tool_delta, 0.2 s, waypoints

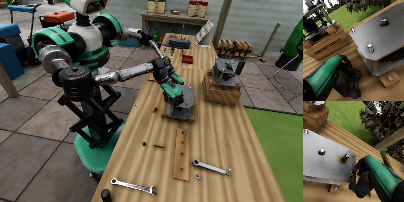R 131 488 595, 0 100 0, 88 0 -47, 4, tips 17 34 106, 18 61 109, 7 44 76, -10 41 67, -22 39 60. L 196 589 837, -4 98 -20, -98 0 19, 30, tips 16 -15 108, 16 -79 108, 6 -43 75, -10 -40 66, -21 -39 60. Base. Camera 1447, 3 62 78, 100 -5 0

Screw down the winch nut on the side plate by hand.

R502499500500500500505t503498499i501504498m500500500r500500500l500500500 L499500500500500500501t500500500i500500500m500500500r500500500l501500500 B500500500
